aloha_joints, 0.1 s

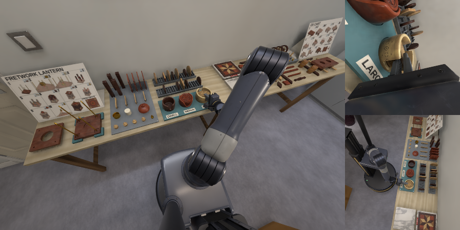R joints 44 53 111 -57 -60 -76, 512 -208 863, 93 11 -34, 34 4 94, 8. Torso joints 474. Base. Head -12 57. Camera 9 138 1486, 53 -11 -84, -20 -98 0
[0.764, 0.930, 1.934, -0.991, -1.056, -1.324, 0.07, 0.474, 0.000, 0.000, 0.000, -0.202, 1.001]

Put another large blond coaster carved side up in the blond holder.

[0.765, 0.943, 1.932, -0.987, -1.062, -1.334, 0.00, 0.474, 0.000, 0.000, 0.000, -0.203, 1.001]
